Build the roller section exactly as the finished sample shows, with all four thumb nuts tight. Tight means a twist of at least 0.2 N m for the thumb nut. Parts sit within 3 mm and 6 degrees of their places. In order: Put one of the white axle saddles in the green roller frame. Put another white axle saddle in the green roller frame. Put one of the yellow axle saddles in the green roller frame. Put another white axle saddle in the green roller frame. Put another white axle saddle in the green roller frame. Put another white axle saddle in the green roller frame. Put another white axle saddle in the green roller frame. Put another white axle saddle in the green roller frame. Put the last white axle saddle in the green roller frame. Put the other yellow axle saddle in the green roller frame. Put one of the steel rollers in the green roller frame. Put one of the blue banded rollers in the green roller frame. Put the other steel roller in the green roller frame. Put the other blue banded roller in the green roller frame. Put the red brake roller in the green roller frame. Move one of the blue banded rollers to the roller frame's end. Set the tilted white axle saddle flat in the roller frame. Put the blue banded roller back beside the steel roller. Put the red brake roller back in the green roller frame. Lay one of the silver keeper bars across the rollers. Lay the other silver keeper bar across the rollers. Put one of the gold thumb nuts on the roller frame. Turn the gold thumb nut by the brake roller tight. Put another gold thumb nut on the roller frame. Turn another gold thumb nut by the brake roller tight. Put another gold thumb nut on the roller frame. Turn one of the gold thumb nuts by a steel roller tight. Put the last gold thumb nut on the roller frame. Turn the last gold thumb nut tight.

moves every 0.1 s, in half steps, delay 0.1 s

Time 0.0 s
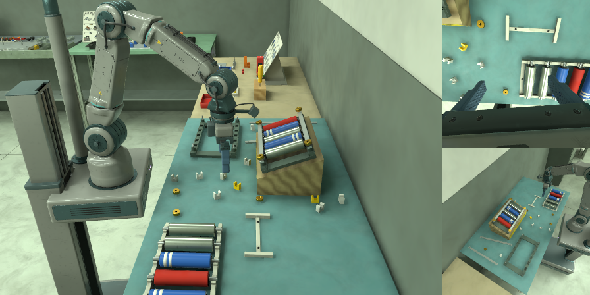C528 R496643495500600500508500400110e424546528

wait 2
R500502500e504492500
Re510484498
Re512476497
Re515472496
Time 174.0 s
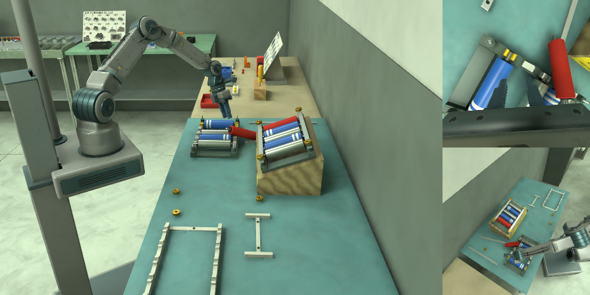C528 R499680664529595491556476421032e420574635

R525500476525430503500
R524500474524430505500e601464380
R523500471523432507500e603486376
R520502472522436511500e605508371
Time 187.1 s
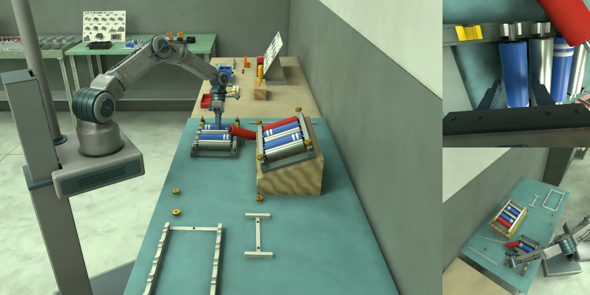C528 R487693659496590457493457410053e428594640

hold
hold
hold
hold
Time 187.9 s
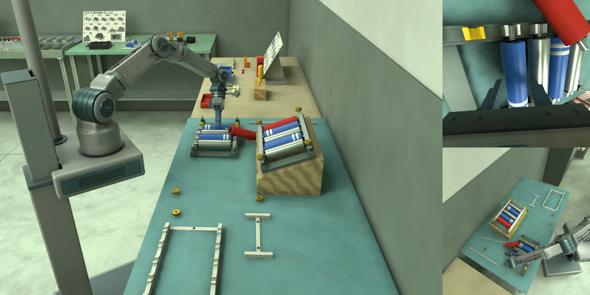C528 R487688660496590457493457410047e428593640

R543448476520482519505
R562458459529476527500
R574472449532472535500
R584484443530470539500
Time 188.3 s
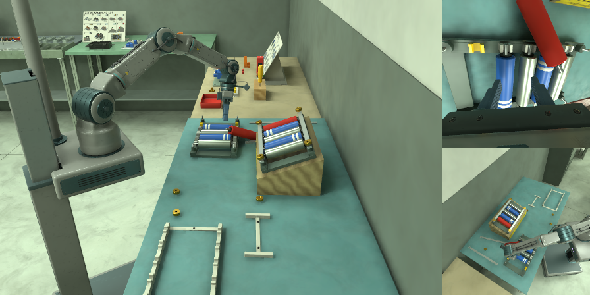C528 R497678655487595471512473405052e436584631

R584494441527472540500
R579498443522474537500
R560506454516480530500
R536518471510488520500
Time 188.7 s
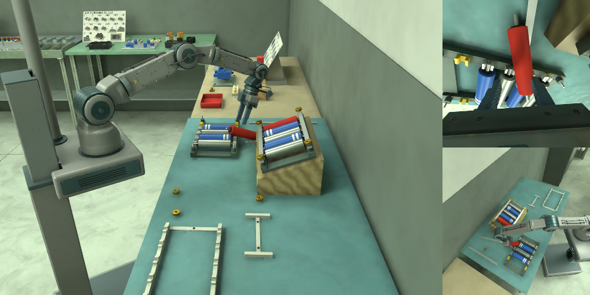C528 R515676642466592484536497407052e458595614

R515520487504494511500
R504512495500496504500
hold
hold
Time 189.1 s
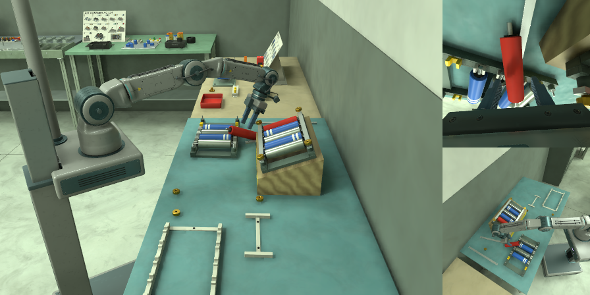C528 R518679639459590485540503409052e465609609

hold
R494516504502502496500
R491532505503504495500
R491540505
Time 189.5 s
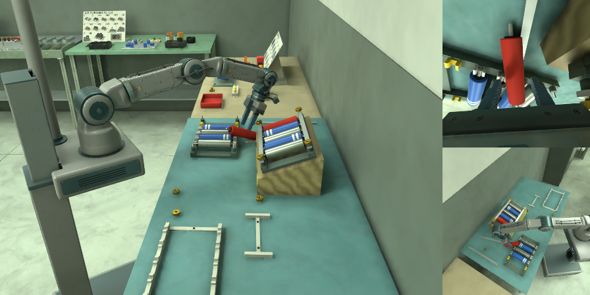C528 R517682640460591486540503408052e465608609

R495540502
R496532498
R496520498
R498510499
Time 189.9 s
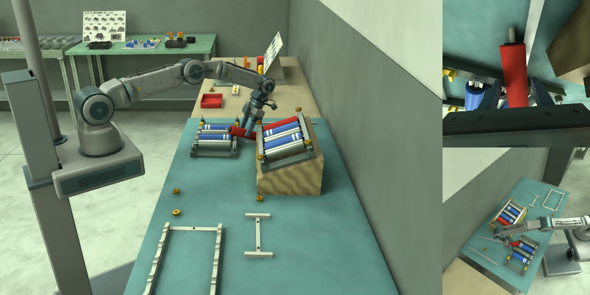C528 R516689640461591486539503408052e464608610

hold
hold
R500498500500500500478
hold
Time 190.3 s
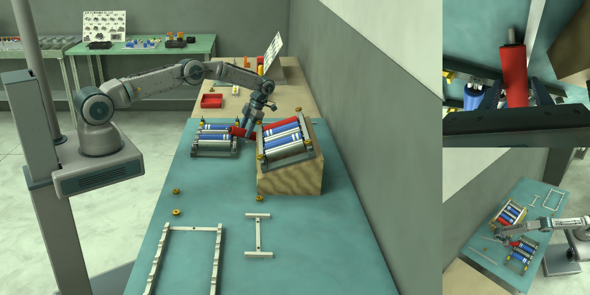C528 R516690640461591486539503408051e464609611

R500500500
hold
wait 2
R498468499
R496438505499502497500
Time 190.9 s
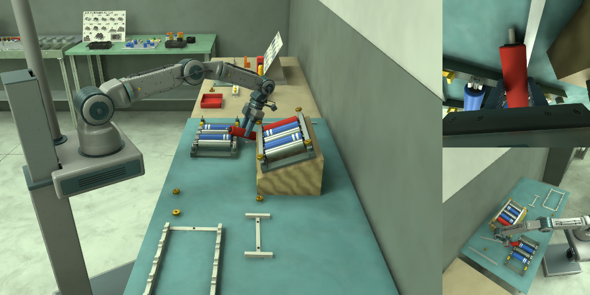C528 R516690640461591486539503408039e464609611

R481422520495508488500
R466432537489514481500e443412539
R459454551487516476500
R458478553485516475500
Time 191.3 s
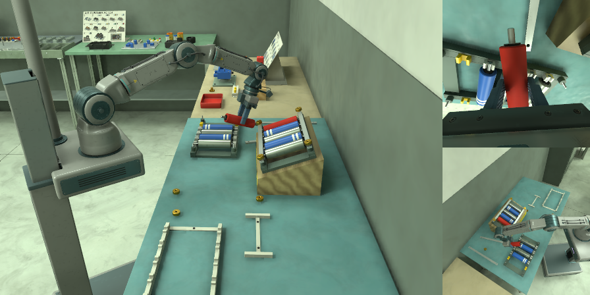C528 R511675646469594484532495405039e458594614

R459492551483518476500
R459496551483518476500
R457498552482518478500
R456500550482518478500
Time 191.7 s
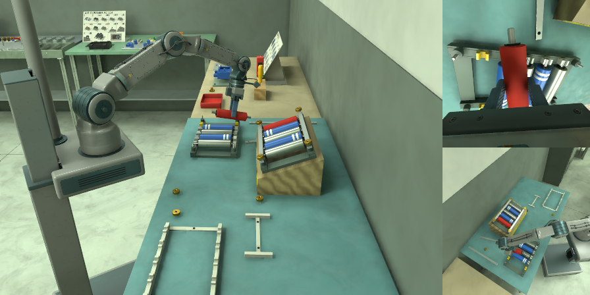C528 R502674657484596476517478404039e444586625

R456504550479516479500
R453512551478516481500
R455528547479516483500
R466544539483514485500
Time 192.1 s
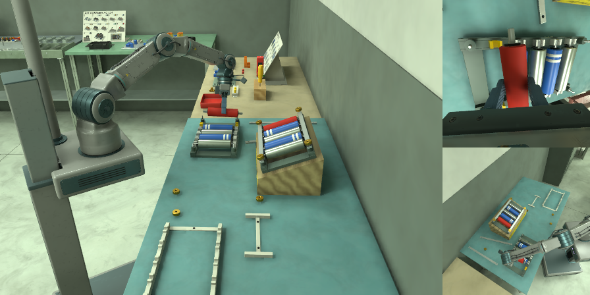C528 R493676668495593463500463407039e434590635

R481552522489508490500
R495548506
R500528500
hold
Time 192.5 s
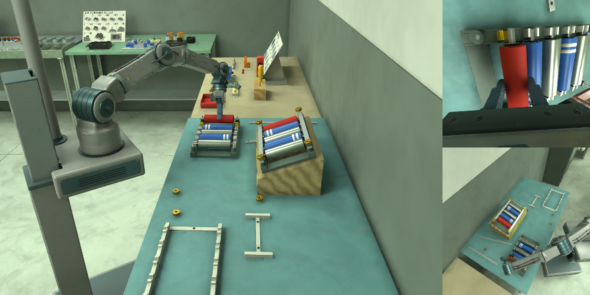C528 R489686672498590456493456410039e431601641

R500498500
hold
hold
hold
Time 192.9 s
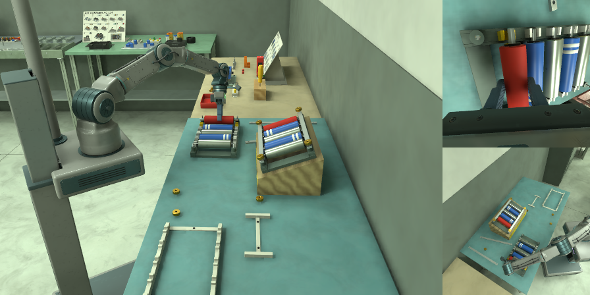C528 R489687672498590457493457410039e431602641

R498504499
R497512496499502502500
R497516496
R501516498
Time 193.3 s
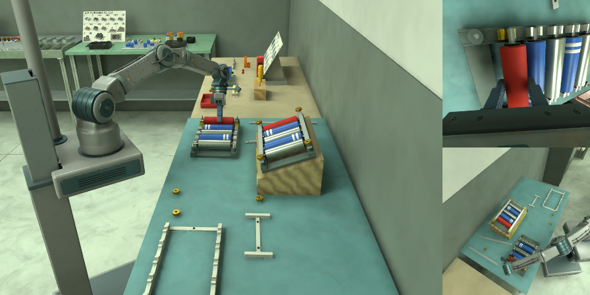C528 R489689671497590456493456410039e431603641

R502512501
R502508501
R499504502
R496502500
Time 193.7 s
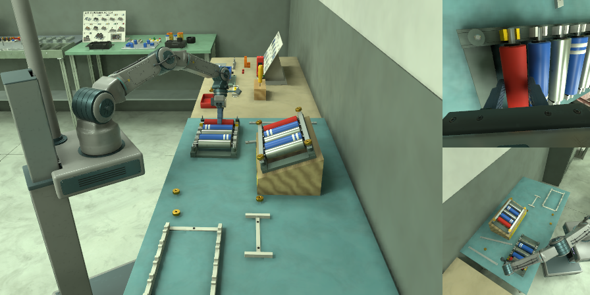C528 R489691672497590456493456410039e432605641

R497504501
R500506500
hold
hold
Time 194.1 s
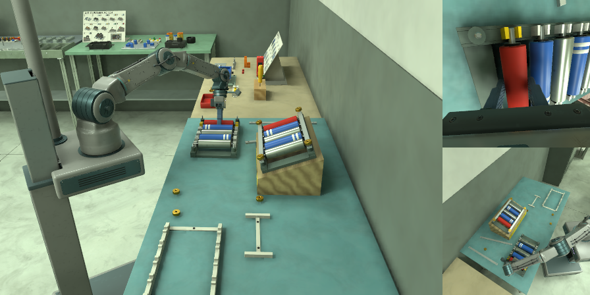C528 R489692672497590456493456410039e432606641

hold
R501500498502500501514
R501500498502500501507
hold
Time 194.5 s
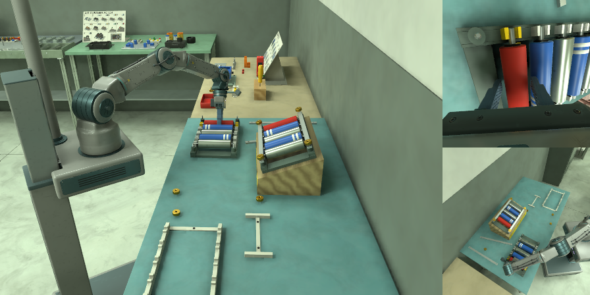C528 R489692672497590457493457410053e432606641

hold
R499490506
R500470513
R504452511503498499500
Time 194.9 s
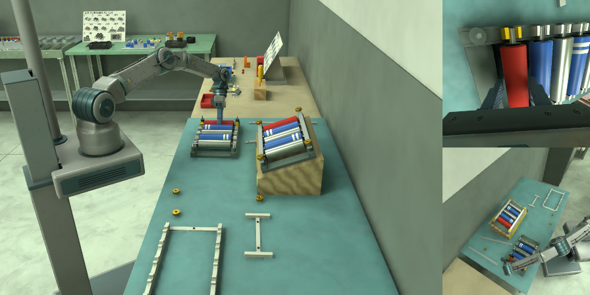C528 R489691673497590457493457410046e432606641

R510442494507496499500
R525444472511492501500
R547450454515490501500
R564466442520488501488
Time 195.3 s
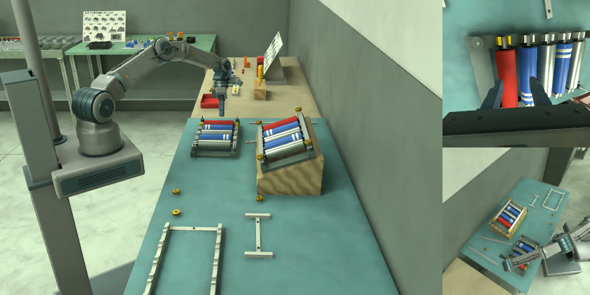C528 R493679670499593462497462407046e431596639

R570484434522486500500e526442457
R571496432522486500500
R571502432524486501500
R571510432523486502500
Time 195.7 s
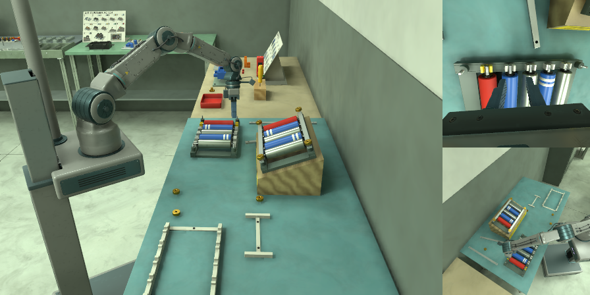C528 R507676656501598478506478403034e437583630

R572518430523486502500
R565532440521488502500
R551546454519490502500
R533554469513492502500
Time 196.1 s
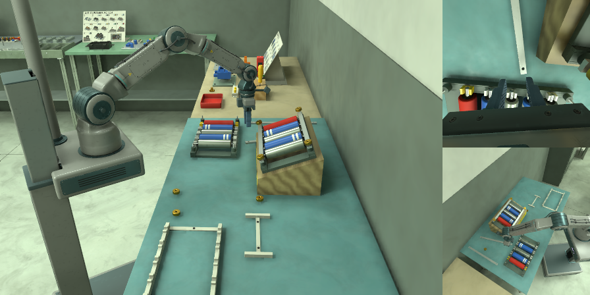C528 R522682642501600494516494401034e449580617

R518548486508494502500
R505532498
R503514499503500499500
hold
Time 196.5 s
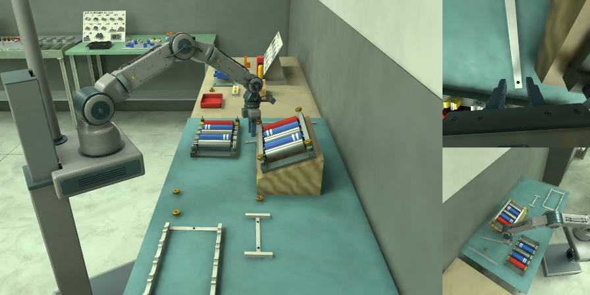C528 R525690640500600500520500402034e456585612

hold
hold
R500514500500498500492
R501528498
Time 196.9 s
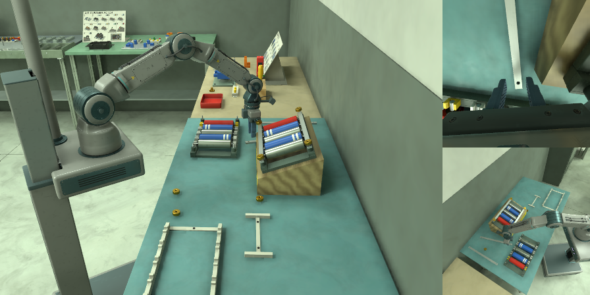C528 R525691639500600500520500402034e456585612

R501536498
R500534500
R500526500
R501516498
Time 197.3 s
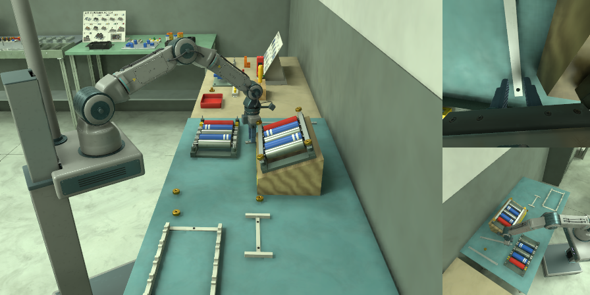C528 R525698639500600500520500402026e457590613

R499508497
hold
hold
R500500500500500500474
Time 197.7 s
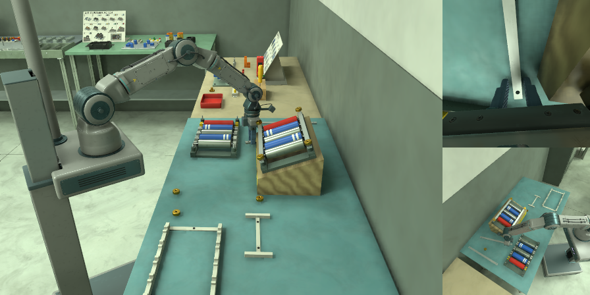C528 R525699639500600500520500402026e458591613

hold
hold
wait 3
R499470497
R499440497
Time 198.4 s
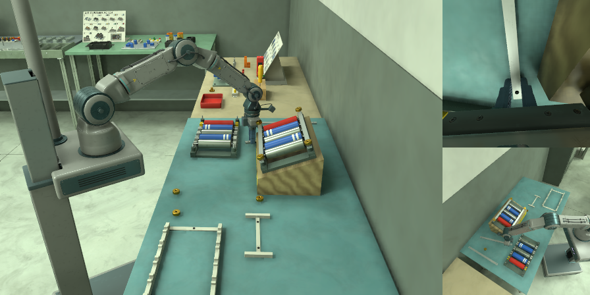C528 R525699639500600500520500402015e458591613

R499416497
R493410496500498500500
R475420492500488500500
R453442486500478500500
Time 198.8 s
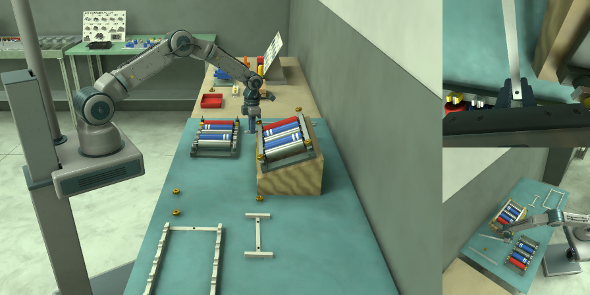C528 R525684638500600500521500402015e454581611

R436468480500468500500
R427488476498464499500e459438489
R429496472498462499500e462446486
R434496472500462500500e468452480
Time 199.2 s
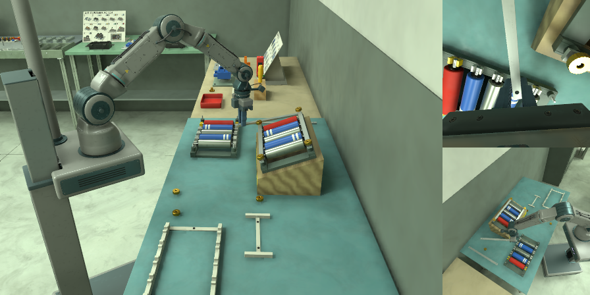C528 R512676634500600500541500409015e446566607

R440498473500462500500
R443500475500462500500
R443500479500462500500
R444500477500462500500
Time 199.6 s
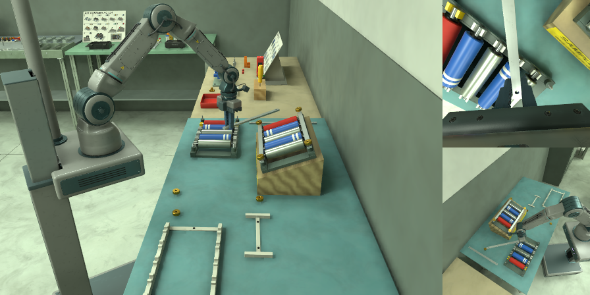C528 R499676629500600500566500425015e440557603

R443498475500462500500
R443496475500462500500
R442496474500462500500
R440500473500462500500
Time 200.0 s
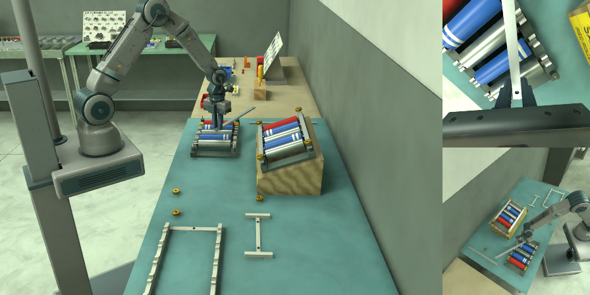C528 R487676624500600500585500447015e436550598

R434502475500462500500
R432504480502462501500
R431508477502464501500
R437516474500468500500
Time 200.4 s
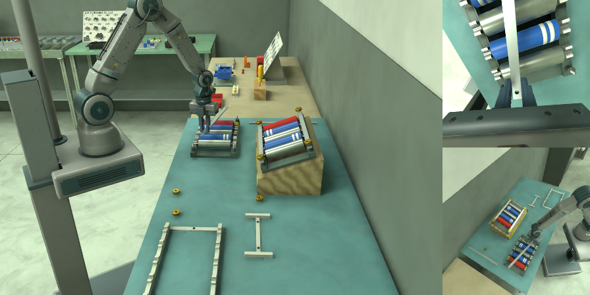C528 R473676619500600500596500473015e431545592

R453524482500476500500
R473528491500484500500
R490518497
R497506501
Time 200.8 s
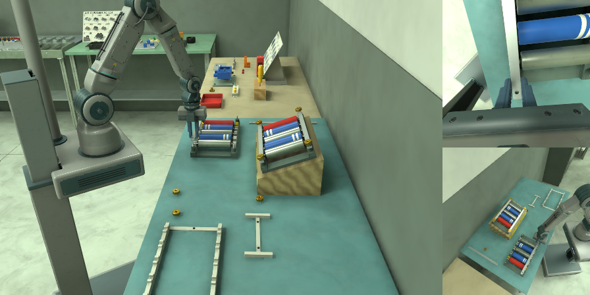C528 R463681615500600500600500492015e430544592

hold
hold
R501502498503500499500
R501508498
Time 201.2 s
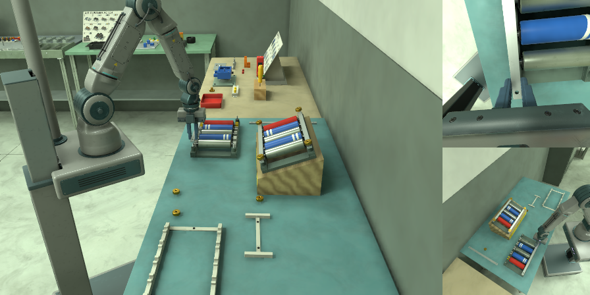C528 R462682615500600499600500492015e430544592

R499514497502500501500
R498516499
R498512499
R498506499503498499500
